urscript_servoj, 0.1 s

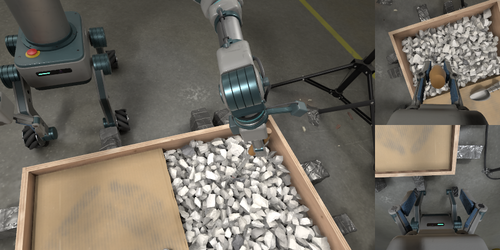R joints 87 20 -71 103 -121 101 -106, 522 -27 482, 0 0 -100, 0 -100 0, 96. L joints 92 51 -63 67 44 -82 -94, 693 539 499, 16 44 -88, 94 -34 0, 28. Torso joints 20. Camera 884 248 981, -50 22 -83, 29 95 8
servoj([1.5181, 0.3482, -1.2439, 1.7912, -2.1154, 1.7660, -1.8486]) # right
rq_move(0) # right
servoj([1.6004, 0.8890, -1.1005, 1.1730, 0.7641, -1.4353, -1.6413]) # left
rq_move(180) # left
set_torso([0.020])

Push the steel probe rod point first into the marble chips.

servoj([1.5198, 0.3464, -1.2437, 1.7891, -2.1150, 1.7672, -1.8491]) # right
servoj([1.5927, 0.8849, -1.1022, 1.1627, 0.7610, -1.4207, -1.6405]) # left
rq_move(255) # left
